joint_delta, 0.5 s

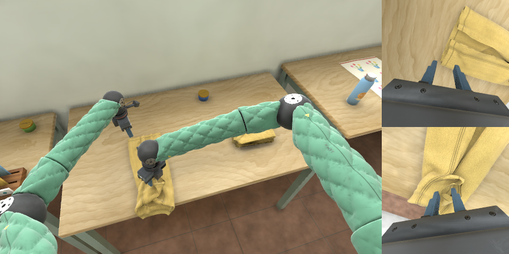R joints 81 15 -104 98 -101 71 50, 678 147 858, -1 7 -100, 58 -81 -6, 28. L joints 67 31 -73 68 75 -85 -45, 958 215 878, -1 -10 -100, -98 -17 3, 40. Torso joints 755. Base. Camera 219 112 1725, 62 -18 -77, -28 -96 0

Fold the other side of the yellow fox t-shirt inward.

R487493493489487490501500 L502500496476536502379500 T499 B500500500
